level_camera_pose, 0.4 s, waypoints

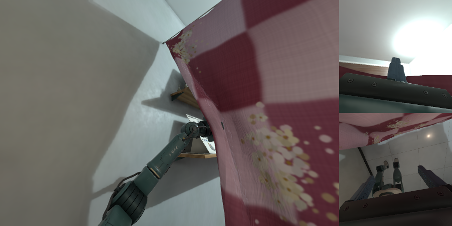R 370 221 47, 0 100 0, 73 0 -68, 110. L 279 -100 519, 95 -15 28, -14 -99 -4, 0. Base. Head 43 -17. Camera 1481, 0 -30 96, 100 0 0
R592555262500600500573500432110 L570475380595485528486401496000 B500500500 E500500

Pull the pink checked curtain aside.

L585474365596485522485401497000
